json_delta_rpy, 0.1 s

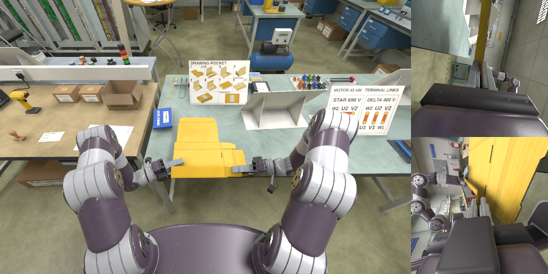R 377 -127 181, 8 96 -28, 26 -29 -92, 8. L 428 110 161, 43 -90 -2, 2 -2 100, 8. Base. Head 0 50. Camera 20 0 828, 64 0 -77, 0 -100 0

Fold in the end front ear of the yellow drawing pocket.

{"right": {"position": {"x": -3.9, "y": 0.1, "z": 2.9}, "rotation": {"roll": 1.4, "pitch": -10.5, "yaw": 0.7}, "grip": 0.00}, "left": {"grip": 0.00}}
